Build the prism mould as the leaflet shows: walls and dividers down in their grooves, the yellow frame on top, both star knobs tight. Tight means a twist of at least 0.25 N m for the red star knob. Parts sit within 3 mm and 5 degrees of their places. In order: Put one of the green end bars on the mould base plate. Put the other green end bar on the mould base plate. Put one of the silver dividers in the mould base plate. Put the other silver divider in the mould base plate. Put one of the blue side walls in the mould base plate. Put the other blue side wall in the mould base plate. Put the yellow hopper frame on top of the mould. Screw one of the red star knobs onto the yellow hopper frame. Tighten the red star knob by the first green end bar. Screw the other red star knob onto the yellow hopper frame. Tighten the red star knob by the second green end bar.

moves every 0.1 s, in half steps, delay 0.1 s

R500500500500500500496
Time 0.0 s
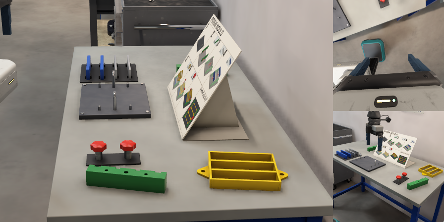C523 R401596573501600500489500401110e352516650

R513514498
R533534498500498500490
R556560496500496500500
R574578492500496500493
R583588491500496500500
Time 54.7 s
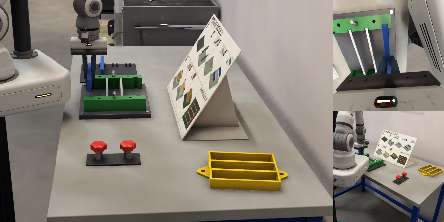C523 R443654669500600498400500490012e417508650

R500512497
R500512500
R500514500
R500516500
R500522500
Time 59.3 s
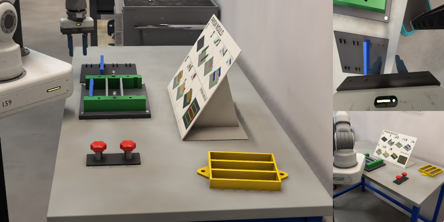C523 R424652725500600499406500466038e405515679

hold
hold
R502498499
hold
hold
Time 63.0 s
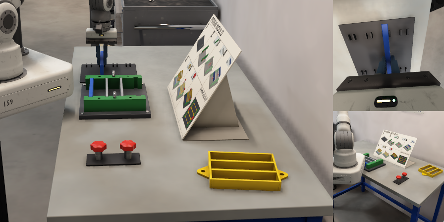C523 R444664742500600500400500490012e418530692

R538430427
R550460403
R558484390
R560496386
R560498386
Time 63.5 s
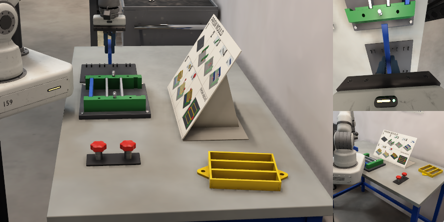C523 R455649721499600500400499490012e420517675

R560498386
R560500386
R560502386
R558504390498500501500
R552510399
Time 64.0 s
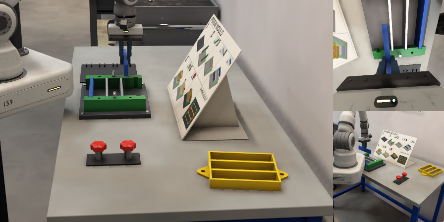C523 R471649691500600500400500490012e429513659

R540520426
R527528453
R513520478
hold
hold
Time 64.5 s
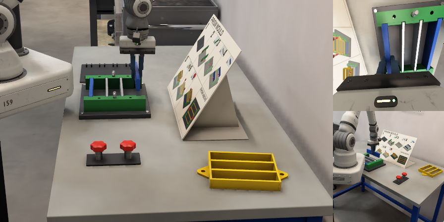C523 R480654674499600499400499490012e437516652

hold
R500506497
R500512493
R501514494
R500514497
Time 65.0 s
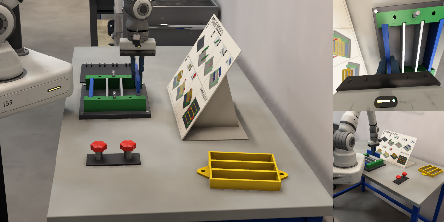C523 R480655673499600499400499490012e438516652

R500514500
R500516500
R500522500
R498528501
R500532500
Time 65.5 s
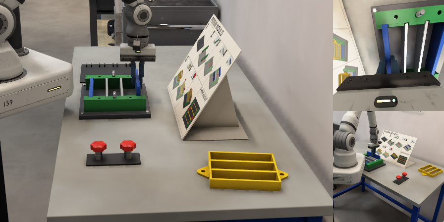C523 R480660673499600499400499490012e441519653

R500530500
R500524500
R498514501
hold
R500502500
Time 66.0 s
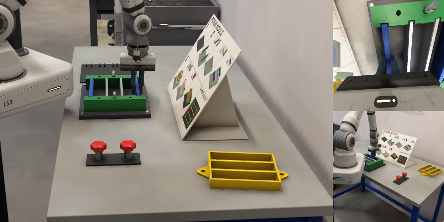C523 R480667673499600499400499490012e445524656

hold
hold
R500504500500500500518
hold
hold
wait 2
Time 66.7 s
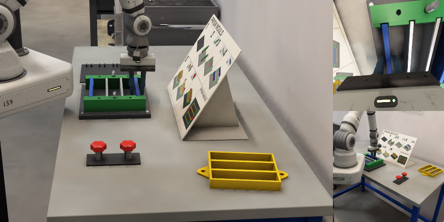C523 R480668673499600499400499490027e446524656

hold
hold
hold
R500470500
R501442494500498500504
R510438463500490500500
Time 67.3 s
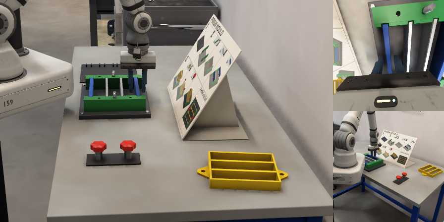C523 R481664673499600499400499490030e444523655

R521454427500480500507
R533474401501472502500
R536490387501468502505
R536498384500466500500
R536502384500466500504
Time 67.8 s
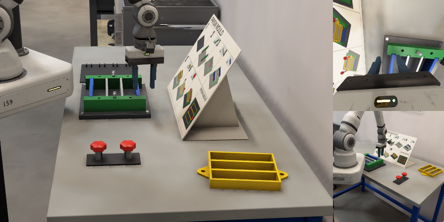C523 R487655650499600500405499468043e441516641

R538502383500466500500
R539502381497466500505
R538502383497468500500
R539504384500468500505
R539502384500466500500
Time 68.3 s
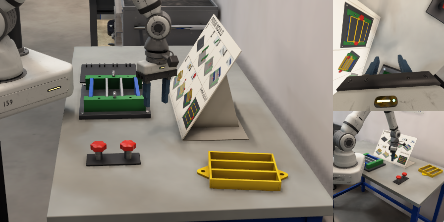C523 R497655619499600499419499441056e446518623

R540502383500466500504
R544502385499466498500
R548502387499464498505
R557502393498464501500
R565502397498464501505
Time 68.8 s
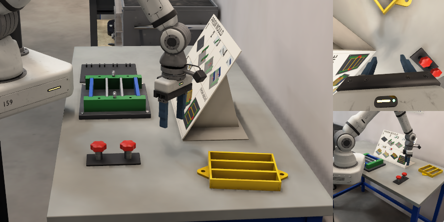C523 R509656588500600500443500418066e451525606

R575502402500464500500
R582502409499464498505
R593502421499464498500
R602502432499464498504
R604502443500466500500
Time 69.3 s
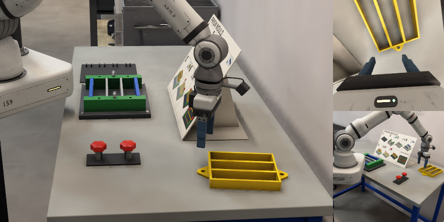C523 R531657564500600500473500404079e460540593

R600504451500468500500
R581510465499476498500
R556514478499484498500
R528508491499492498500
R510504500499498498503
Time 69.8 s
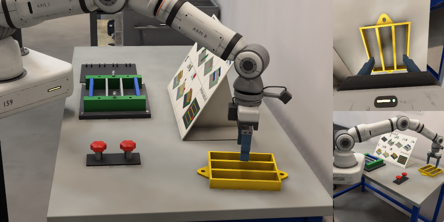C523 R552659554499600500495500400080e471567588

R501500502
hold
hold
hold
hold
R500528503
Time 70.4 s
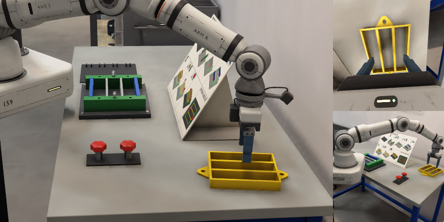C523 R553659554500600499496499400083e471568588

R501558504500500500485
R501568504
R501556502
R498532501
hold
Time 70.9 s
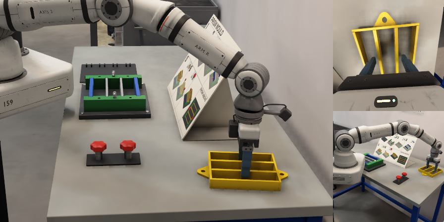C523 R553671555500600499495499400068e473576587

hold
R500498500500500500460
R500498500500500500460
R500500500500500500460
R500500500500500500490
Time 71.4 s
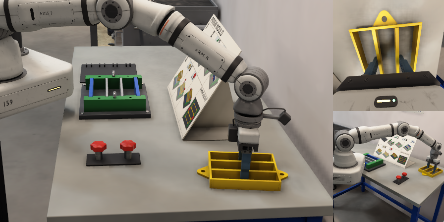C523 R553673555500600499495499400056e473577587

R500500500500500500490
R500500500500500500490
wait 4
R498470501
R496438501500498500500
R488408501500496500500
R475398503500492500500
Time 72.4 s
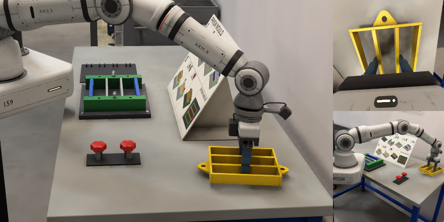C523 R553667555500600499496499400055e472572588

R448404506500486500500
R420422510500478500500
R396454515500470500500
R384480521501464502500
R380496529501462502500
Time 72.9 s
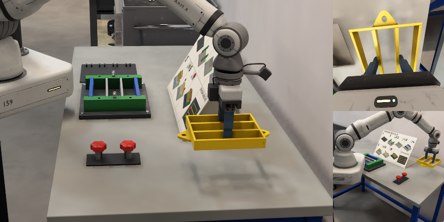C523 R536646557501600499513498401055e460543590

R381498541501460502500
R388498558501458502500
R398498571500458500500
R407500583500458500500
R417500593501458502500
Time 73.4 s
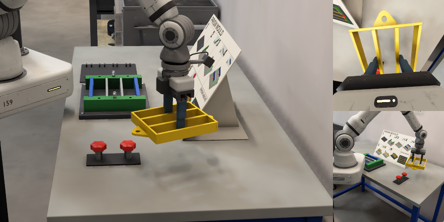C523 R506646569502600499548498412055e444521597

R431498601501460502500
R441498608500462500500
R450500614500462500500
R454500616501464502500
R460500617501464502500
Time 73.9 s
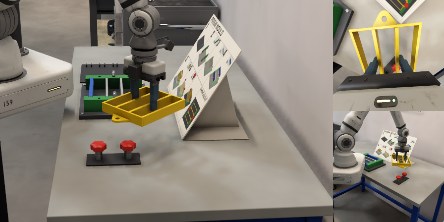C523 R488646596502600499577498436055e434511611

R461498619500464500500
R461498619500464500500
R461498619501464502500
R461500619501464502500
R461500619500464500500
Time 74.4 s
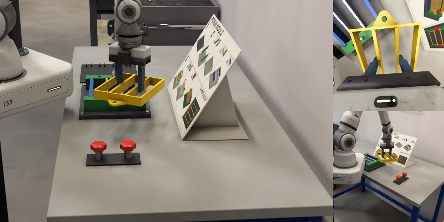C523 R477646628502600499594498465055e429506627

R461498619500464500500
R462498617501464502500
R463504612501466502500
R467512604503470500500
R474520579503478500500
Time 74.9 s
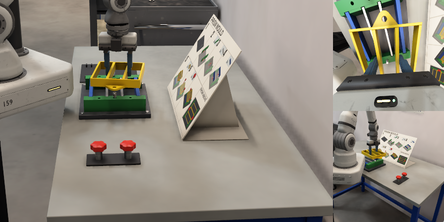C523 R466646659502600498600498498055e423505642

R485526551501486502500
R495520524
R500508510500498500500
hold
hold
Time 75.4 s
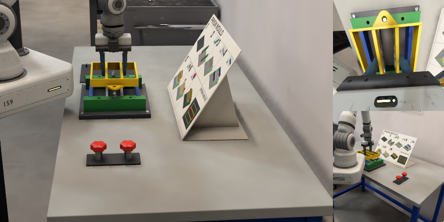C523 R462651671502600499600499510055e425508650

R502504499
R500510500
R500512500
R500512500
R500514500
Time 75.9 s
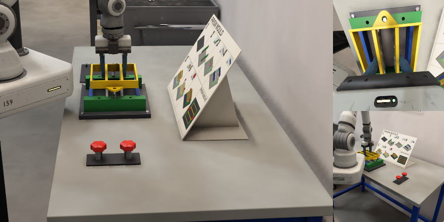C523 R462653671502600499600498510055e427509651

R500514500
R500516500
R500518500
R500516500
R500512500
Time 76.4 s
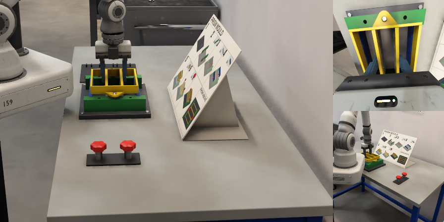C523 R462657671502600499600498510055e430512653

hold
hold
hold
R500504500500500500518
hold
hold
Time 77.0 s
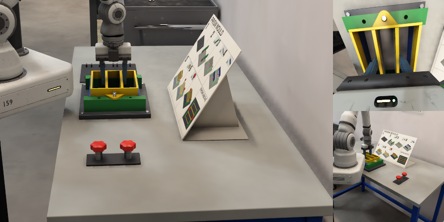C523 R462658671502600499600498510055e431513654

hold
hold
hold
hold
hold
R500470497
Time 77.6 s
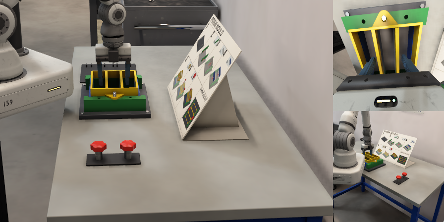C523 R462659671502600499600498510074e432513654

R502442486500498500500
R507446445500492500500
R514470405500486500497
R522490382501482502500
R522500375501480502500
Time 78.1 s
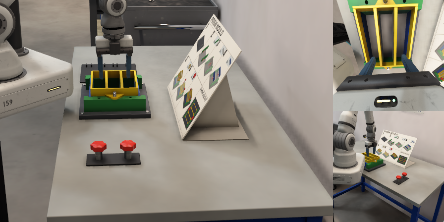C523 R464649657502600500599498517071e425507644

R520506373498480501500
R520508373497480500496
R522508372497480500500
R522508372500482500500
R522508372500482500500
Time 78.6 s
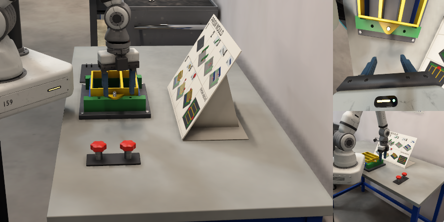C523 R470651623501600501594499534067e430507625

R524508371498480501496
R524508371498480501500
R522508372499480498500
R520510376499480498500
R522510385498482501497
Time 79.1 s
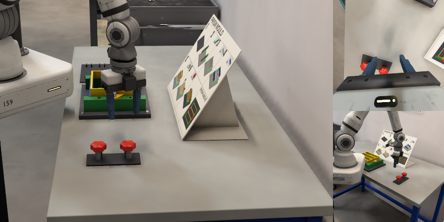C523 R476653589501600501586498550063e434511606

R517514408498486501500
R512518436498490501500
R506512468
R502504489
R500500497499500498500
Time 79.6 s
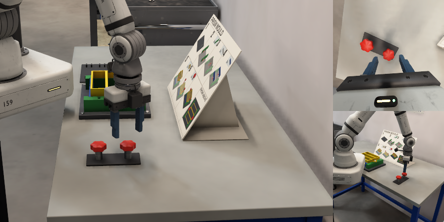C523 R479656571500600501581499558060e437517594

R500500500
hold
R501504502500500500497
R502522499500500500497
R503544498
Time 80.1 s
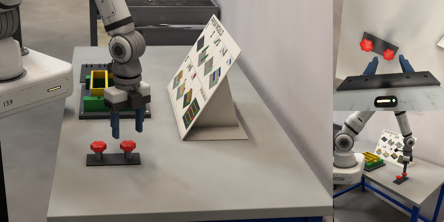C523 R479657571501600501581499558058e437517594

R502552499500500500494
R500544500
R498526501
hold
hold
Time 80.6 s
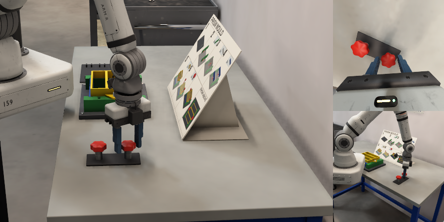C523 R479667571500600501581499558050e444524590

R500498500500500500460
R500498500500500500460
R500500500500500500460
R500500500500500500490
R500500500500500500490
R500500500500500500490
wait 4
R501472502
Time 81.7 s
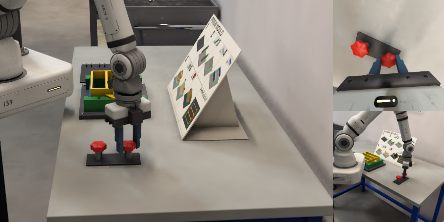C523 R479667571500600501581499558039e444524590

R499448508500498500500
R491440542500488500500
R483450577500478500500
R481464601500472500500
R479474610500470500500
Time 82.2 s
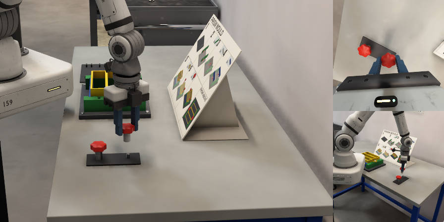C523 R478656579500600500576499565039e437515598

R478480611501468502500
R477482614503468500500
R477484614503468500500
R477482614500468500500
R477482614500468500500
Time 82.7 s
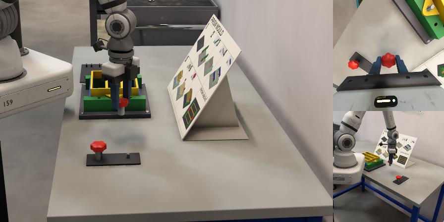C523 R472650609500600500554500584039e431508616

R477482614503468500500
R479486610503468500500
R481488601503472500500
R484496579501478502500
R489502556501484502500
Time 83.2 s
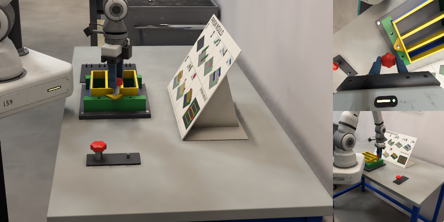C523 R466646638500600500528500596039e424504631

R496504528
R500502510502498499500
hold
hold
R500504497
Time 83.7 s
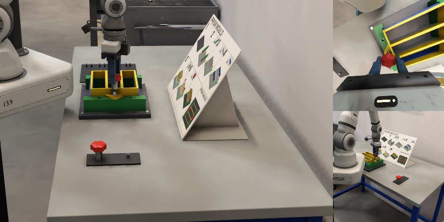C523 R465647646500600501521499598039e424504635

R500508497
R500510497
R500510500
R500512500
R500512500
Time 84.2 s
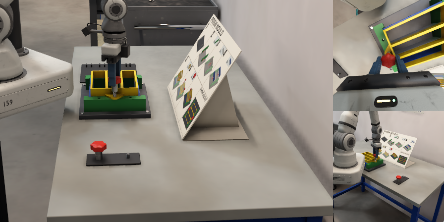C523 R465649646500600501521499598039e426505635

R500510500
R500508500
R500506500
hold
hold
